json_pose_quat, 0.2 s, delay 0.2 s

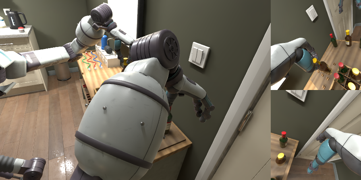R 853 -172 1068, 0 0 -100, 100 0 0, 119, tips 21 -13 152, 30 130 154, 6 130 155. L 729 277 1088, 6 -2 -100, -94 33 -6, 14, tips 21 -35 153, 30 -71 155, 5 -68 154. Base. Camera 636 -504 1397, 16 83 -54, 99 -17 4
{"right": {"position": [0.853, -0.172, 1.068], "rotation": [0.000, 0.707, 0.707, 0.001], "gripper": 0.119, "thumb": [0.021, -0.013, 0.152], "index": [0.030, 0.130, 0.154], "middle": [0.006, 0.130, 0.155]}, "left": {"position": [0.729, 0.277, 1.088], "rotation": [0.020, -0.576, 0.817, -0.023], "gripper": 0.014, "thumb": [0.021, -0.035, 0.153], "index": [0.030, -0.071, 0.155], "middle": [0.005, -0.068, 0.154]}, "base": [0.000, 0.000, 0.000]}

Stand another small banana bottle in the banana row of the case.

{"right": {"position": [0.852, -0.172, 1.069], "rotation": [0.001, 0.707, 0.707, 0.001]}, "left": {"position": [0.641, 0.333, 1.096], "rotation": [0.016, -0.576, 0.817, -0.020], "gripper": 0.000, "thumb": [0.023, -0.050, 0.149], "index": [0.029, -0.060, 0.151], "middle": [0.006, -0.063, 0.152]}}
